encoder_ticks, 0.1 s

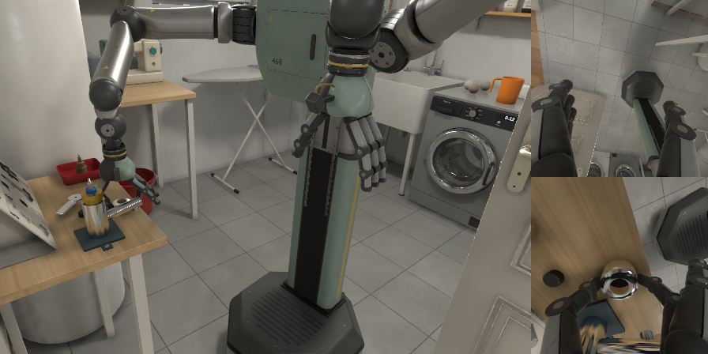R joints 91 42 -122 94 -58 -2 -13, 518 -279 23, 0 0 -100, -90 44 0, 46, tips 0 -33 144, 23 96 135, 0 31 146, -23 95 135. L joints 153 55 -141 124 -77 28 -123, 422 332 332, 0 0 -100, 0 -100 0, 126, tips 0 76 145, 23 -74 147, 0 -74 147, -23 -74 147. Torso joints 781. Base. Camera 913 622 573, -67 -60 -44, -68 73 5
3083,2529,655,3119,1389,2029,1903,46,0,-33,144,23,96,135,0,31,146,-23,95,135,3784,2676,447,3462,1173,2372,651,126,0,76,145,23,-74,147,0,-74,147,-23,-74,147,781,0,0,2048

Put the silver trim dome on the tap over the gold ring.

3093,2533,659,3129,1379,2032,1907,31,0,-4,135,23,89,140,0,-11,127,-23,88,140,3784,2676,446,3462,1173,2371,651,126,0,76,145,23,-74,147,0,-74,147,-23,-74,147,781,0,0,2048
